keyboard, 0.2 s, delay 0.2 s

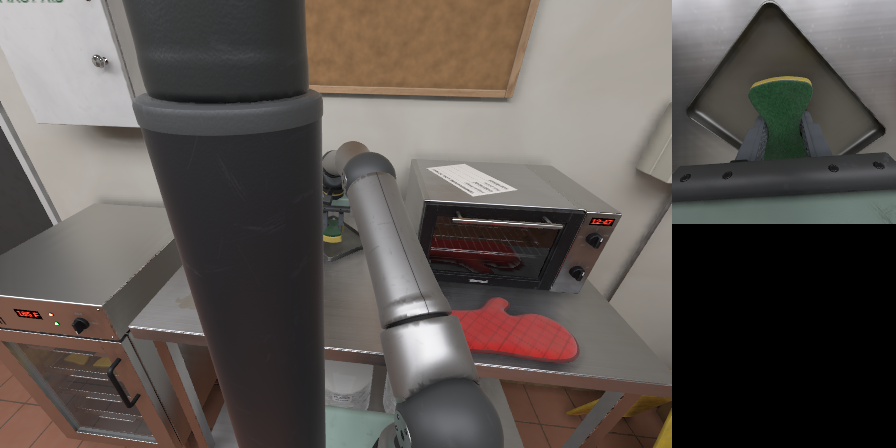R -3 524 867, 0 100 0, -99 0 11, 36. Base. Camera 579, 1 51 86, 100 -1 0

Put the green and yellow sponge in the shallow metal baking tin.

> f6 x2
